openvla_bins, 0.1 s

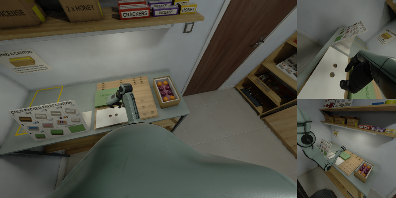R -272 67 833, -1 51 86, -100 0 -1, 19, tips 19 30 149, 20 83 150, 8 53 90, -13 48 80. Base. Head -12 57. Camera 869, 0 -54 -84

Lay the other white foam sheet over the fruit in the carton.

118 137 128 127 123 118 41 128 128 128 128 128 128 128 128 128 128 128 128 128 128 128 128 128
